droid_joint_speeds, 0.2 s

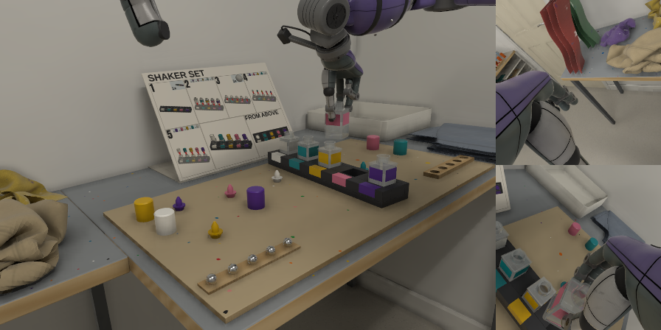R joints 128 59 -109 114 -103 114 -27, 434 -340 174, 1 0 -100, -20 -98 0, 35, tips 15 21 124, 24 70 125, 7 70 125, -10 43 56. L joints 104 77 -45 127 73 -103 60, 430 329 333, 0 0 -100, -94 -34 0, 96, tips 15 12 123, 21 -106 124, 4 -106 125, -13 -107 122. Torso joints 437. Base. Camera 247 464 318, 43 -85 -30, -90 -44 -5

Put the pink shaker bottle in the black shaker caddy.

[0.30, 0.04, -0.67, 0.21, 0.43, -0.28, 0.97, 0.79, 0.000, 0.000, 0.000, 0.000, 0.000, 0.000, 0.000, 0.000, 0.000, 0.000, 0.000, 0.000, 0.05, -0.02, 0.03, -0.01, 0.02, -0.05, -0.01, 0.00, 0.000, 0.000, 0.000, 0.000, 0.000, 0.000, 0.000, 0.000, 0.000, 0.000, 0.000, 0.000, -0.012, 0.000, 0.000, 0.00]
